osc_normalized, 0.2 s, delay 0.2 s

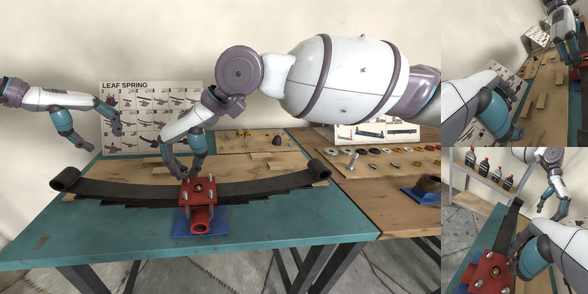R 601 55 133, 0 0 -100, 16 99 0, 7, tips 21 41 153, 34 71 155, 9 67 154. L 718 298 170, 17 -20 -97, -63 73 -26, 57, tips 21 -19 153, 30 -97 155, 6 -96 155. Base. Head -4 31. Camera 270 -6 395, 85 -6 -52, -7 -100 0

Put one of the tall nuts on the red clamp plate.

[-0.001, -0.002, -0.015, 0.000, 0.000, 0.000, 1.00, 0.000, 0.000, 0.000, 0.000, 0.000, 0.000, 0.000, 0.000, 0.000, 0.000, 0.000, 0.000, 0.000, 0.000, 0.000, 0.05, 0.000, 0.000, 0.000, 0.000, 0.000, 0.000, 0.000, 0.000, 0.000, 0.000, 0.000, 0.000, 0.000, 0.000]
